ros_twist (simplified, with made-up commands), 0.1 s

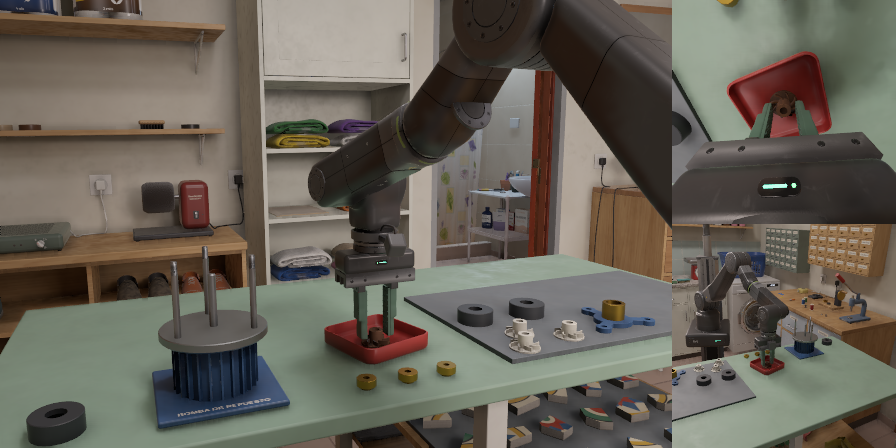R 656 303 28, 0 0 -100, -35 94 0, 32. Camera -165 350 318, 99 1 -16, 1 -100 -1

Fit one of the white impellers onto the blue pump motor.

twist: {linear: {x: 0.001, y: -0.005, z: 0.087}, angular: {x: 0.00, y: 0.00, z: 0.00}}
gripper: {position: 0.032}
